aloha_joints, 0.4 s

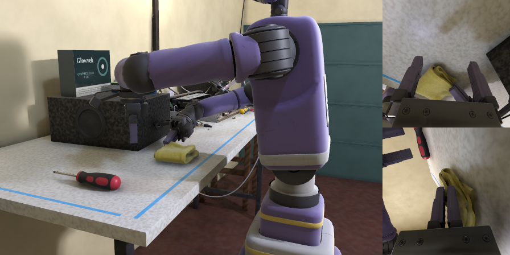R joints 47 48 -64 95 126 -42 8, 367 -32 38, 8 92 -38, -3 -38 -93, 3. L joints 88 22 -84 80 80 -91 -88, 429 52 73, 0 0 -100, 57 -82 0, 64. Torso joints 256. Camera -61 814 298, 38 -90 -22, -92 -39 0
[1.534, 0.375, -1.464, 1.398, 1.389, -1.580, -1.528, 0.94, 0.826, 0.843, -1.118, 1.665, 2.198, -0.727, 0.132, 0.04, 0.256]

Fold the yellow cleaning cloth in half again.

[1.534, 0.375, -1.464, 1.397, 1.389, -1.579, -1.528, 0.94, 0.800, 0.883, -1.118, 1.729, 2.185, -0.660, 0.162, 0.06, 0.256]
